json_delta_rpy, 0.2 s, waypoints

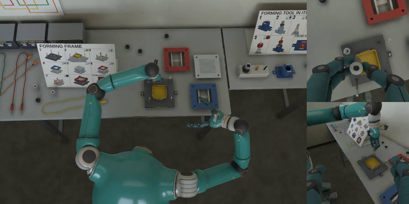R 397 -217 320, 23 86 -45, 97 -23 4, 126, tips 0 -75 146, 12 74 147, -12 74 147. L 591 33 156, 22 -3 -97, -5 -100 2, 12, tips 0 14 145, 12 -15 146, -12 -14 146. Base. Camera -107 -57 1784, 33 4 -94, 22 -97 4

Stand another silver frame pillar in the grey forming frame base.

{"right": {"position": {"x": -0.1, "y": -0.2, "z": 0.0}, "rotation": {"roll": 0.1, "pitch": 0.0, "yaw": 0.0}}, "left": {"position": {"x": 21.2, "y": -35.1, "z": 3.8}, "rotation": {"roll": -0.2, "pitch": -1.5, "yaw": -9.2}, "grip": 0.00, "thumb": {"thumb_x": 0.0, "thumb_y": -11.4, "thumb_z": -4.5}, "index": {"index_x": 0.0, "index_y": 10.0, "index_z": -3.7}, "middle": {"middle_x": 0.0, "middle_y": 7.9, "middle_z": -3.0}}}
